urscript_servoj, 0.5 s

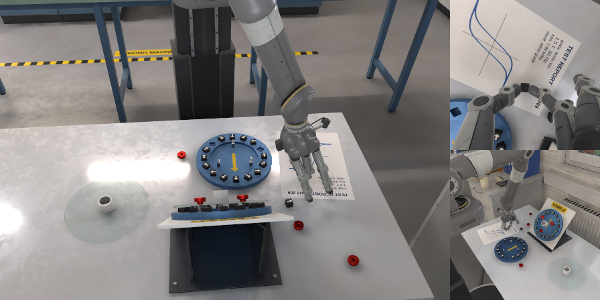R joints 7 76 27 111 71 -18 -73, 456 200 781, 2 20 -98, 98 18 6, 13, tips 0 -20 176, 30 102 174, 0 16 178, -30 96 176. Torso joints 962. Base. Camera 1176 -184 1600, -71 15 -69, 20 98 1
servoj([0.1284, 1.3282, 0.4742, 1.9303, 1.2464, -0.3211, -1.2714])
rq_move(233)
set_thumb([0.000, -0.020, 0.176])
set_index([0.030, 0.102, 0.174])
set_middle([0.000, 0.016, 0.178])
set_ring([-0.030, 0.096, 0.176])
set_torso([0.962])
set_base([0.000, 0.000, 0.0000])

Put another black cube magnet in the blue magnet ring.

servoj([-0.1570, 1.2962, 0.4349, 2.0003, 1.3869, -0.6575, -1.0981])
rq_move(255)
set_thumb([0.000, -0.010, 0.172])
set_index([0.030, 0.099, 0.175])
set_middle([0.000, 0.001, 0.171])
set_ring([-0.030, 0.095, 0.176])
set_torso([0.960])
set_base([0.000, 0.000, 0.0004])
